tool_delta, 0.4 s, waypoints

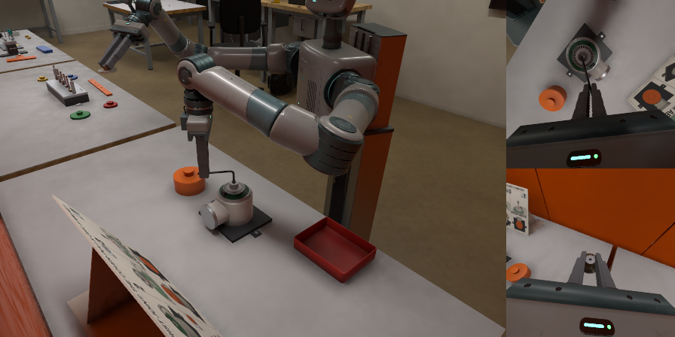R -471 337 1191, -44 56 -70, -85 0 53, 22. L -125 506 807, 0 100 -2, 2 -2 -100, 6. Base. Camera 665, 0 52 85, 100 0 0

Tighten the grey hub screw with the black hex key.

R499501499500500500478 L498485504503500512494 B500500500
